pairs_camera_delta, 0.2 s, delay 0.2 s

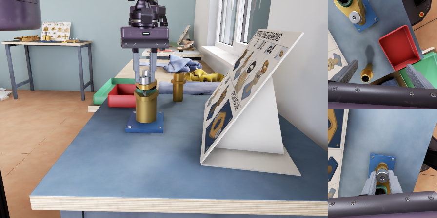R -48 -80 651, -2 95 31, -98 5 -21, 26. L -54 -209 852, -2 95 31, -83 -19 53, 110. Base. Camera 273, 2 -95 -31

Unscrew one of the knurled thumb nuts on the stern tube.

R: position x=-1 y=+0 z=+0 rotation rx=+1.1 ry=-50.8 rz=-16.6 grip=-26 | L: position x=+0 y=+0 z=+0 | base forward=+0 left=+0 turn_left=+0.0
